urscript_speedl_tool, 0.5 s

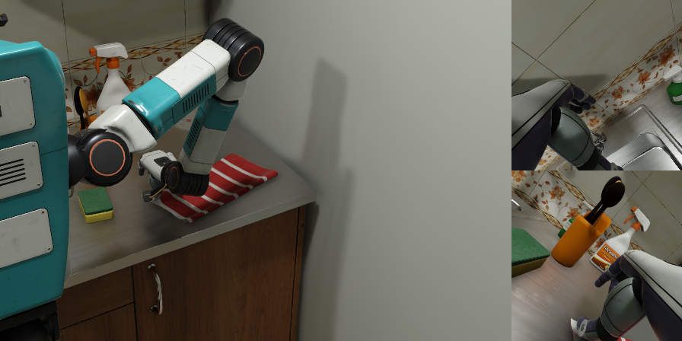R -231 1053 1557, -27 86 43, -46 -50 73, 30, tips 15 13 122, 15 80 123, 6 36 87, -9 31 79, -18 32 70. L -615 777 1558, 0 100 0, 53 0 -85, 93, tips 15 10 122, 21 -103 119, 4 -105 123, -13 -106 119, -28 -102 98. Camera 1086, 2 54 84, 100 -3 0

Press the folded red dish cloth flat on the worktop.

speedl(in_tool([-0.035, -0.012, -0.119, 0.02, -0.01, -0.01]), a=5) # right
rq_move(159) # right
set_thumb([0.000, -0.001, 0.000]) # right
set_index([0.000, 0.012, 0.000]) # right
set_middle([0.000, 0.000, 0.000]) # right
set_ring([0.000, 0.000, 0.000]) # right
set_little([0.000, 0.000, 0.000]) # right
speedl(in_tool([0.000, 0.000, 0.000, 0.00, 0.00, 0.00]), a=5) # left
rq_move(0) # left
set_thumb([0.000, 0.000, 0.000]) # left
set_index([0.000, 0.000, 0.000]) # left
set_middle([0.000, 0.000, 0.000]) # left
set_ring([0.000, 0.000, 0.000]) # left
set_little([0.000, 0.000, 0.000]) # left
